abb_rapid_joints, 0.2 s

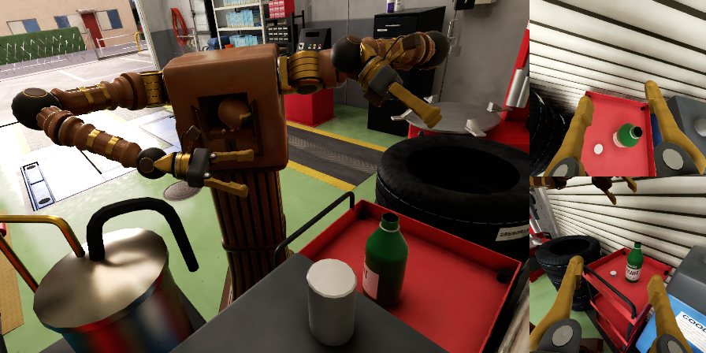R joints 103 32 60 117 65 -16 35, 388 81 1074, 1 98 -18, 97 -5 -23, 100. L joints 131 82 67 141 -135 -106 -59, 407 447 1176, 61 62 -49, 79 -43 44, 81. Torso joints 430. Camera 955 197 1395, -85 -11 -51, -6 99 -12
T_ROB_R: MoveAbsJ [102.6,31.9,60.1,117.2,64.9,-16.1,34.7], vmax, fine, tool0;
T_ROB_R: g_MoveTo 100.0;
T_ROB_L: MoveAbsJ [131.1,82.3,67.4,141.2,-134.9,-105.6,-59.0], vmax, fine, tool0;
T_ROB_L: g_MoveTo 81.0;
Set_torso [430.0];

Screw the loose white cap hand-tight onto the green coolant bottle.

T_ROB_R: MoveAbsJ [83.2,26.7,78.0,110.3,69.0,0.4,18.6], vmax, fine, tool0;
T_ROB_L: MoveAbsJ [125.4,77.3,65.2,137.4,-126.2,-107.5,-36.8], vmax, fine, tool0;
T_ROB_L: g_MoveTo 78.0;
